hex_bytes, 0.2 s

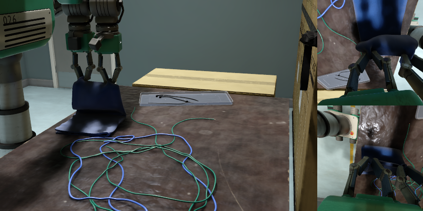R -233 269 1070, 0 100 0, 95 0 -31, 8. L -148 269 1037, 0 100 0, -100 0 9, 9. Base. Camera 396, -1 32 95, 100 2 0

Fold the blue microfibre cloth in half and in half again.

75781689D800800800F5A8BF8248A8800800800F5A800800800
